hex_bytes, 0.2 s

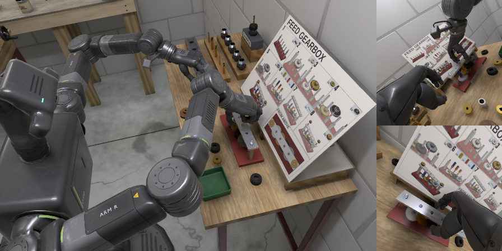R 105 685 619, 1 100 3, 98 -2 18, 51, tips 15 14 124, 23 79 126, 6 79 125, -10 40 65, -21 39 59. L -17 641 780, 43 89 -16, -84 46 30, 27, tips 15 -25 125, 24 -68 126, 7 -68 125, -10 -41 66, -21 -39 60. Base. Camera 782, -8 74 66, 99 10 0

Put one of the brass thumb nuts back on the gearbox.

80780379D800800800794800800800800800800800800800800800800800800800800800800800800800B5A800800800800800800800800800800800800800800800800800800
